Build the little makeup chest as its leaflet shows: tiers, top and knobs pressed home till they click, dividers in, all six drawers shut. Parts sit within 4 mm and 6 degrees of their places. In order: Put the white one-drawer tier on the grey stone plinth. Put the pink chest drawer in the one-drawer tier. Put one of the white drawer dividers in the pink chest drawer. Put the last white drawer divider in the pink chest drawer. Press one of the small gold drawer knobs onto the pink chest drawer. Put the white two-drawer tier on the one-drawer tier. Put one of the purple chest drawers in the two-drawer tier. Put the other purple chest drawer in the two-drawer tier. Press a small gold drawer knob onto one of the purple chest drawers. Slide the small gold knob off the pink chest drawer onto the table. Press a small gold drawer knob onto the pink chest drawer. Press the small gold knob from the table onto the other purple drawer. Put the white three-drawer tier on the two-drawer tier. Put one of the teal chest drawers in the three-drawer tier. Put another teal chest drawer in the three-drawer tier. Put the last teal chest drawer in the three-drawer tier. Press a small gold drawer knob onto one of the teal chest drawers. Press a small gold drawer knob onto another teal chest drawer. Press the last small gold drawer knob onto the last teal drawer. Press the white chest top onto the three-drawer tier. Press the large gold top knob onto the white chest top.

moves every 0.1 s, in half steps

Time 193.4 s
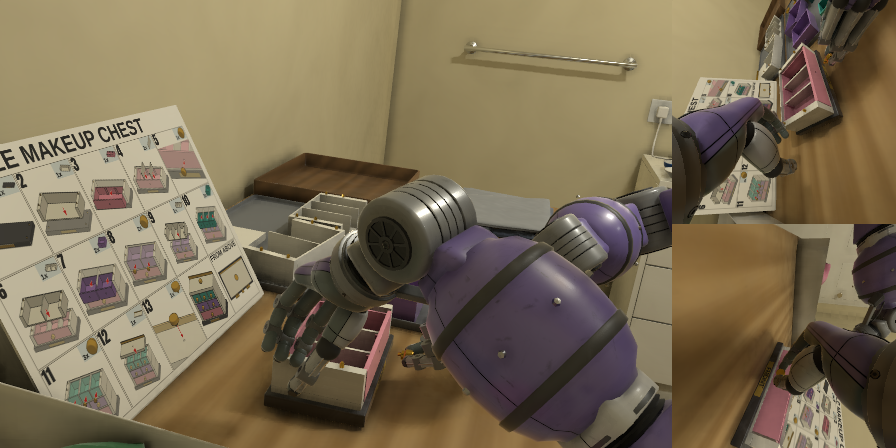C519 R532596423419555520476500403002t515534624i516558625m506545562r490543556e624571493 L499586394458590494515500401036t515479624i521427625m504428625r487428621e575570334

R487502501500492498500
R487500501499492498500
R487500501499492496500
R487498501499494496500
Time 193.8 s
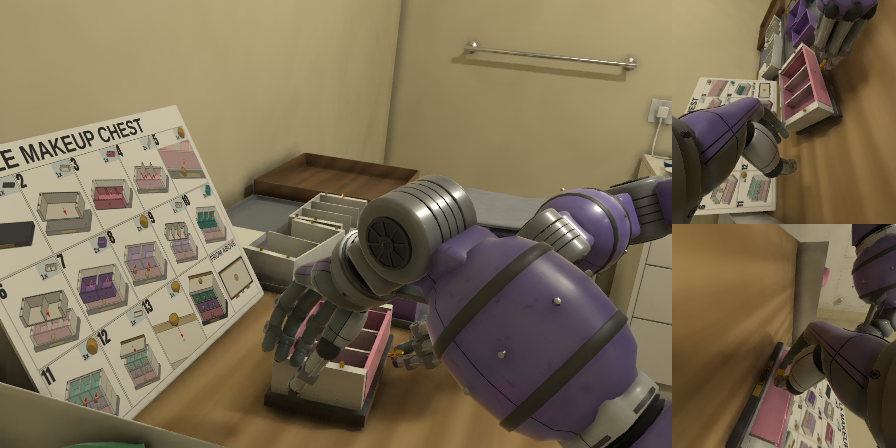C519 R529596423419557515481500402002t515534624i516558625m506545562r490543556e622567494 L499586394458590494515500401036t515479624i521427625m504428625r487428621e575570334

R489498502500494498500t502515495
R494500501
R496498501500498500500
hold
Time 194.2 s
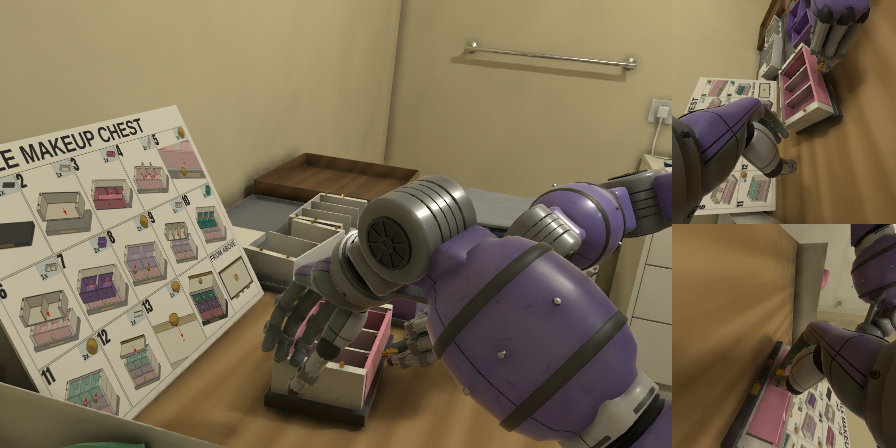C519 R528596423419557514484500401002t515534624i516558625m506545562r490543556e620564494 L499586394458590494515500401036t515479624i521427625m504428625r487428621e575570334

hold
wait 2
R500502502
hold
R497502503
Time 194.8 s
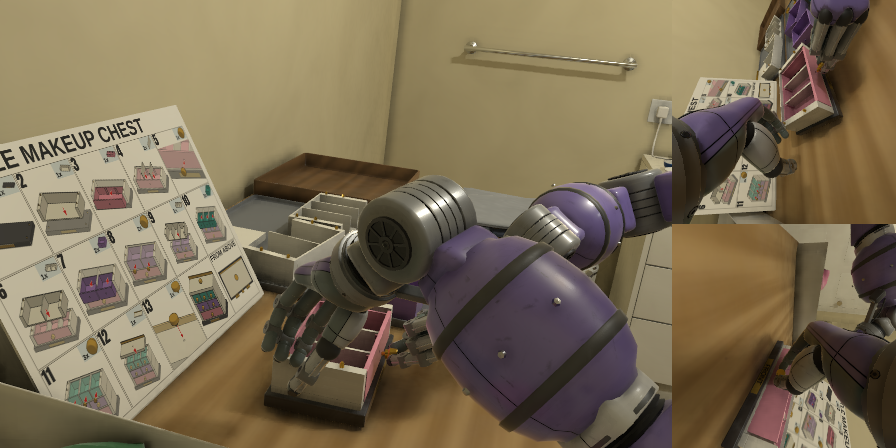C519 R528596423419557514484500401002t515534624i516558625m506545562r490543556e620564494 L499586394458590494515500401036t515479624i521427625m504428625r487428621e575570334

R497500503
hold
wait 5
R498500500
hold
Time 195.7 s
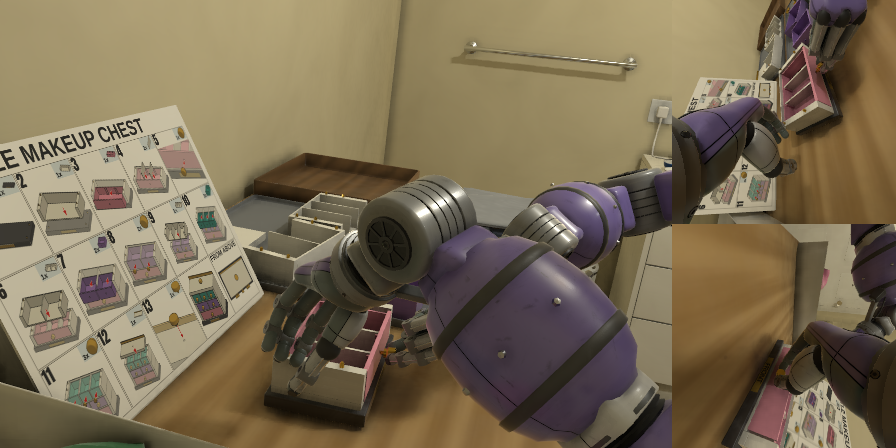C519 R527596424419557514484500401002t515534624i516558625m506545562r490543556e620564494 L499586394458590494515500401036t515479624i521427625m504428625r487428621e575570334

R496500499
R496500501
R496500501
R498500501
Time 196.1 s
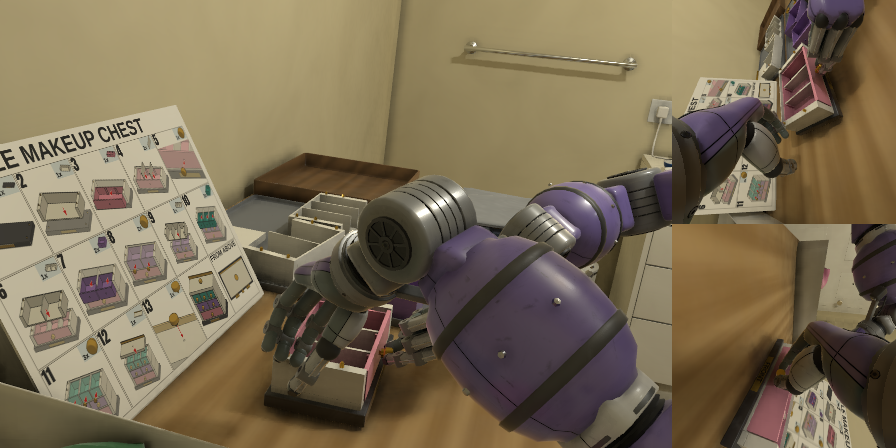C519 R526596424419557514484500401002t515534624i516558625m506545562r490543556e620564494 L499586394458590494515500401036t515479624i521427625m504428625r487428621e575570334

R498500501
R498500501
R496500501
hold
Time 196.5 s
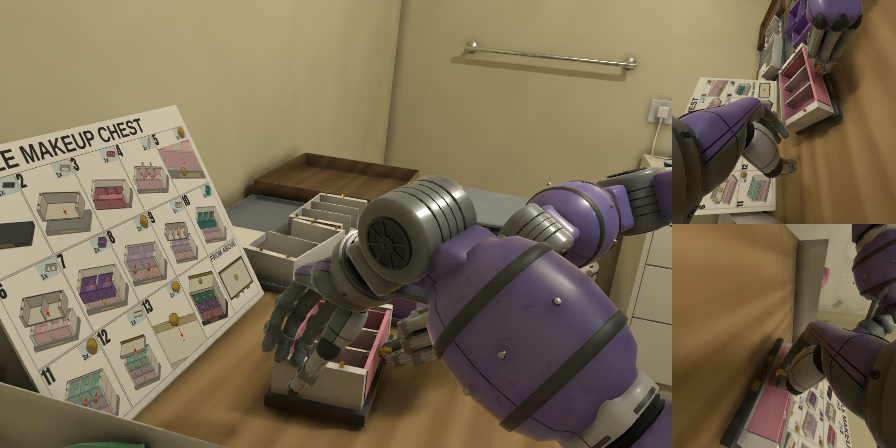C519 R526596424419557514484500401002t515534624i516558625m506545562r490543556e619564494 L499586394458590494515500401036t515479624i521427625m504428625r487428621e575570334

hold
hold
hold
hold
Rt503520493i503482493
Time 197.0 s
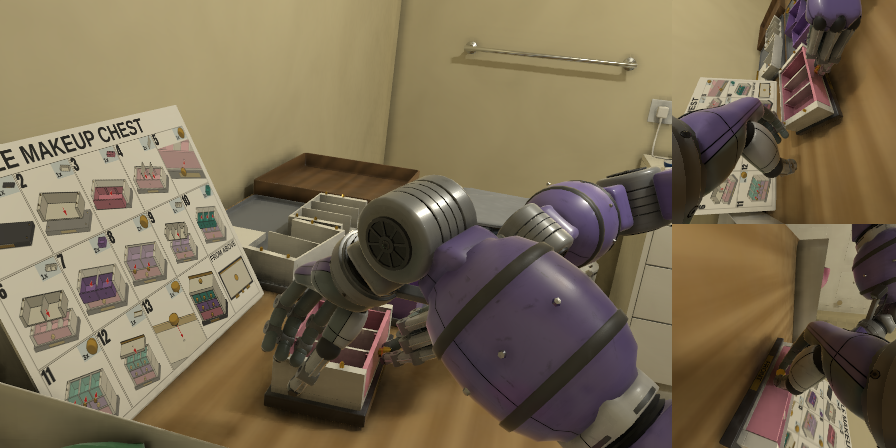C519 R526596424419557514484500401002t515534624i516558625m506545562r490543556e619564494 L499586394458590494515500401036t515479624i521427625m504428625r487428621e575570334

R498500501t504521492i504481492
R496500501t504522492i504480492
Rt503522491i503479491
R498502500
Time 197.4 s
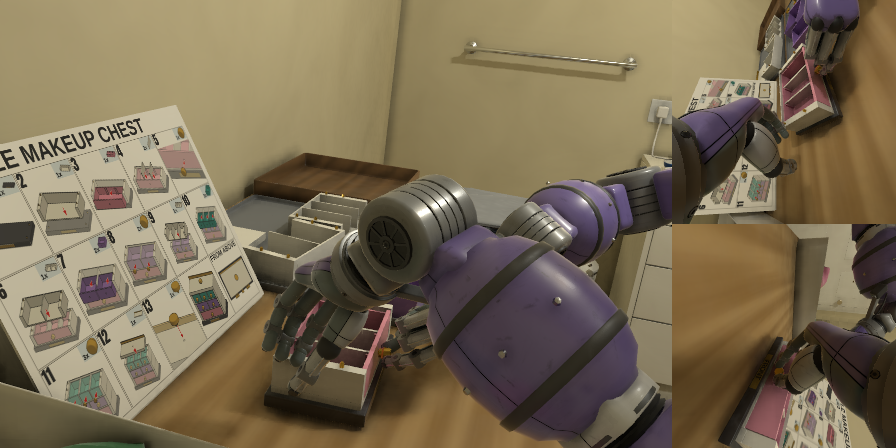C519 R525596424419557514483500401001t517535624i523558626m506545562r490543556e619563494 L499586394458590494515500401036t515479624i521427625m504428625r487428621e575570334

hold
Rt503520492i498478490
hold
hold
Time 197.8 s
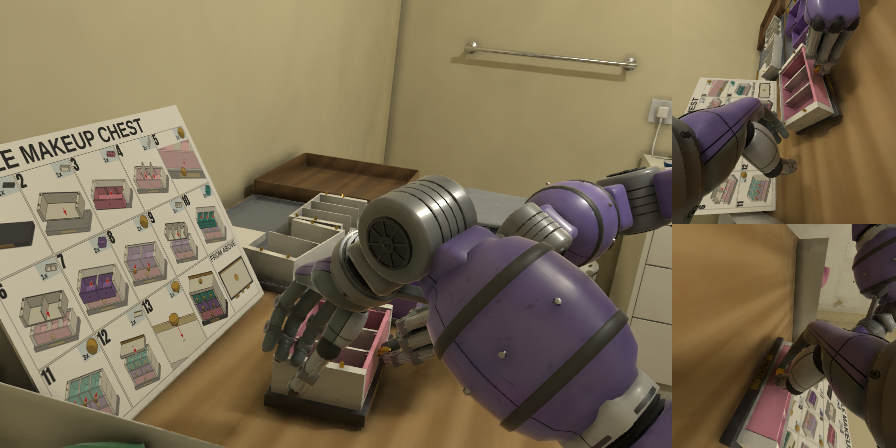C519 R526596424419557514484500401001t515535624i516558625m506545562r490543556e619563494 L499586394458590494515500401036t515479624i521427625m504428625r487428621e575570334

Rt505521492i504479491
R496500501
hold
R493502503
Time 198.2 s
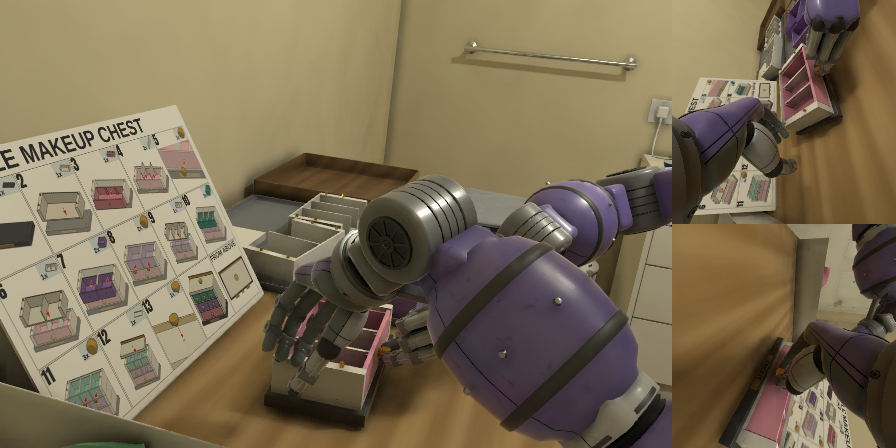C519 R526596424419557514484501401001t516535624i516558625m506545562r490543556e619563494 L499586394458590494515500401036t515479624i521427625m504428625r487428621e575570334

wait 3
R493500503
hold
R491502502
R491502504
hold
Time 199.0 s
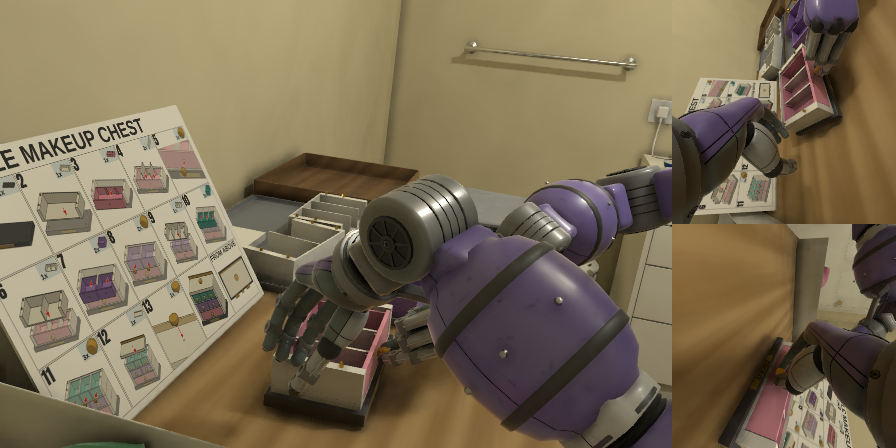C519 R525596424419557514484500401001t517535624i516558625m506545562r490543556e619563494 L499586394458590494515500401036t515479624i521427625m504428625r487428621e575570334

R491502504
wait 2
R495502503
R498502501
R500500502
R500500502
R502500500
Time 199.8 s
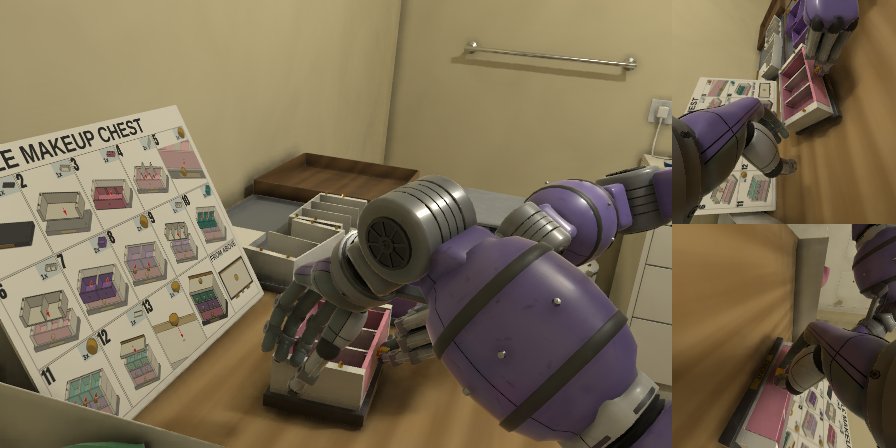C519 R525596424419557514484501401001t516535624i516559625m506545562r490543556e619563494 L499586394458590494515500401036t515479624i521427625m504428625r487428621e575570334

R504500499
R506502499
R506502499
R507500497
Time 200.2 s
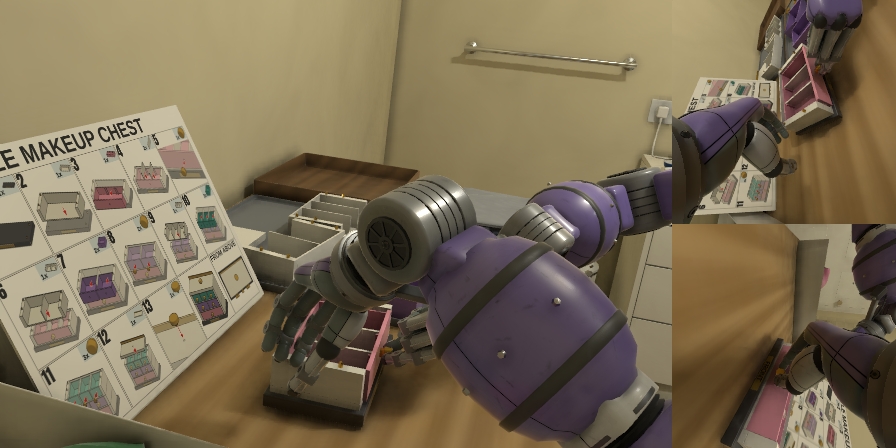C519 R526596424419557514484500401001t516535624i516559625m506545562r490543556e620564494 L499586394458590494515500401036t515479624i521427625m504428625r487428621e575570334

R507500497
R506500499
R506500499
hold
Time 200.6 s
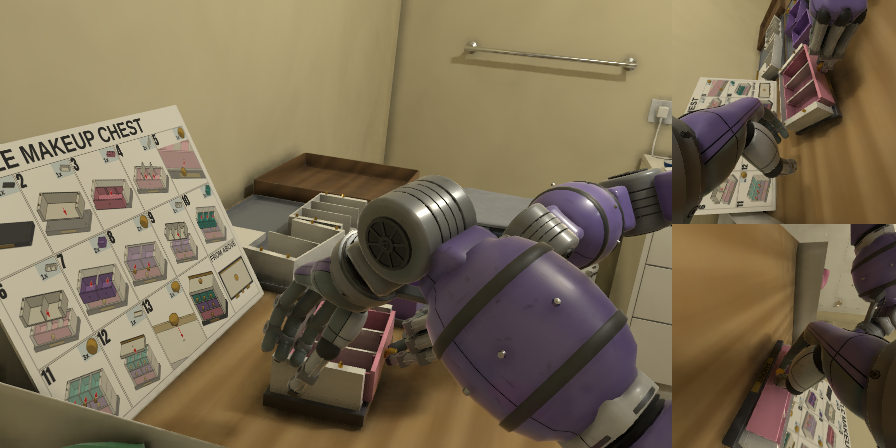C519 R527596424419557514484500401001t516535624i516558625m506545562r490543556e620564494 L499586394458590494515500401036t515479624i521427625m504428625r487428621e575570334

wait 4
R498500501
R493500503t504520493i504478491
R491500502
R493500503
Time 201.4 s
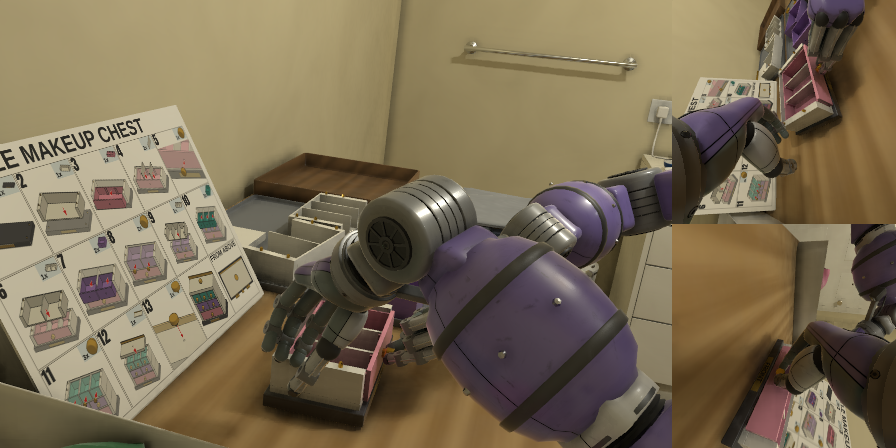C519 R527596424419557514484501401001t516535624i516559625m506545562r490543556e620564494 L499586394458590494515500401036t515479624i521427625m504428625r487428621e575570334

R493502503
R493502503t502513496i503484494
R493502503t502511497i502486495
R494502501t502513496i503483494
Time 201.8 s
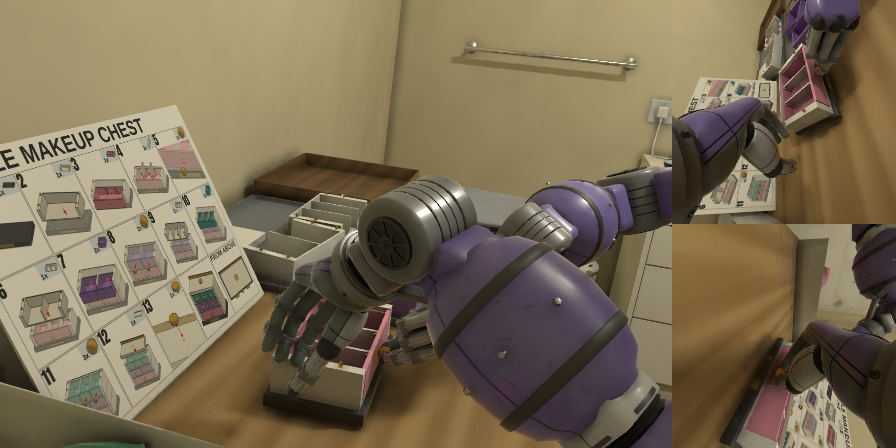C519 R526596424419557514484500401002t516535624i516559626m506545562r490543556e619563494 L499586394458590494515500401036t515479624i521427625m504428625r487428621e575570334

R491502502t503516494i503481492
R491502502t503518493i504480491
R489502504t502520492i504478490
R489504504
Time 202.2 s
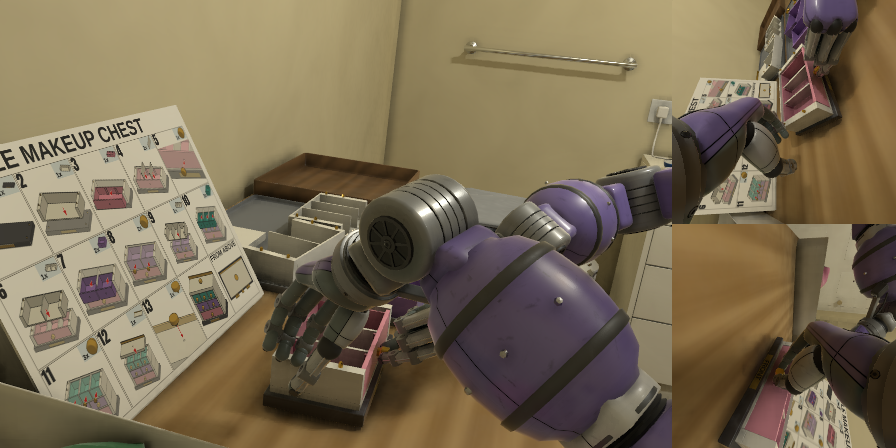C519 R525596424419557514484500401002t518535624i518558625m506545562r490543556e619563494 L499586394458590494515500401036t515479624i521427625m504428625r487428621e575570334

R489504504
Ri500477490
hold
hold
